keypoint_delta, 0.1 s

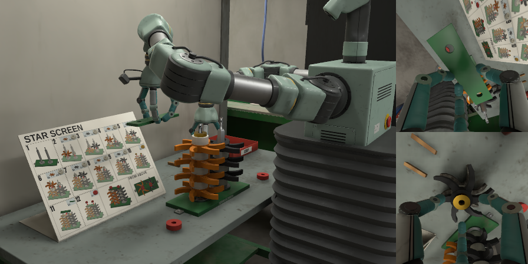R 34 440 1539, 1 100 -1, 84 -1 -55, 73, tips 0 -44 146, 38 22 146, -38 22 146. L -114 252 1148, 0 100 0, -80 0 61, 38, tips 0 38 147, 14 -16 142, -14 -16 142. Base. Camera 1331, 0 25 97, 100 -1 0

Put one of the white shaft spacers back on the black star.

R501506501495500502502501497t500499500i500501500m500501500 L501498500510501491487501508t500476493i492512494m508512494 B500500500
